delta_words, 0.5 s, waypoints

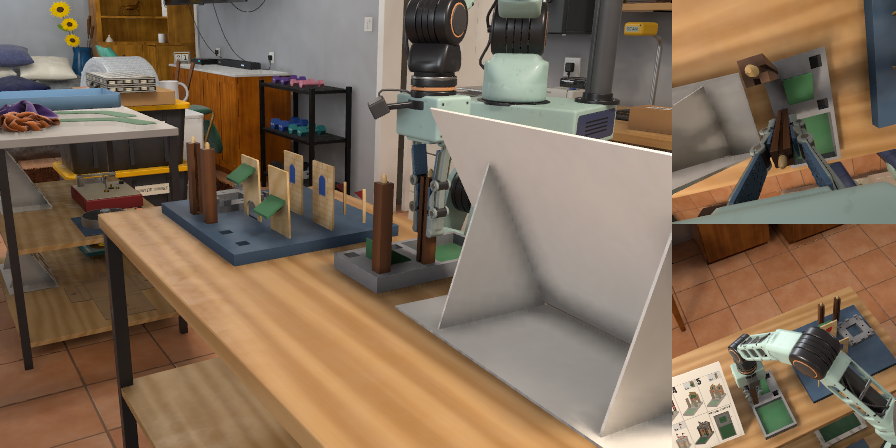R 139 272 933, 1 100 -1, -51 1 86, 19. Base. Camera 1183, 0 29 96, 100 -1 0

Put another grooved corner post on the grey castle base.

R down 2 tipaway 0 open 13 B500500500
